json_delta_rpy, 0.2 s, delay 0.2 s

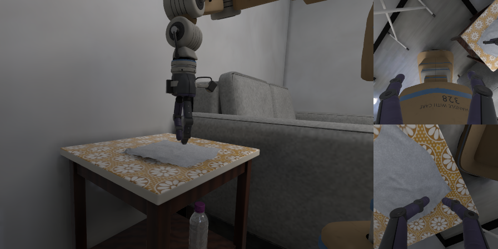R 352 -385 566, 0 0 -100, -22 98 0, 25, tips 0 -21 146, 0 21 147. L 284 -10 919, 0 0 -100, 0 -100 0, 126, tips 0 75 146, 0 -74 147. Camera 386 98 650, -9 -99 -11, -100 9 3

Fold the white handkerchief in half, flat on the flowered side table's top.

{"right": {"position": {"x": -1.9, "y": 3.8, "z": -16.1}}}
